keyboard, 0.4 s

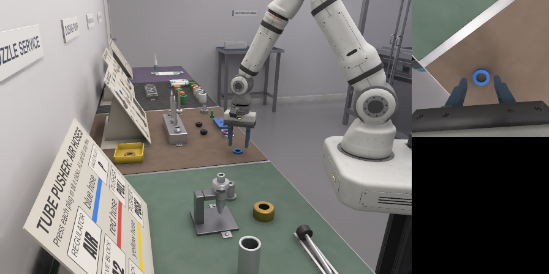R 123 470 1115, -1 100 0, -96 -1 28, 50. Base. Camera 508, 0 37 93, 100 0 0

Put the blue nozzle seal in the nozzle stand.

> a1 f21 w2 x5
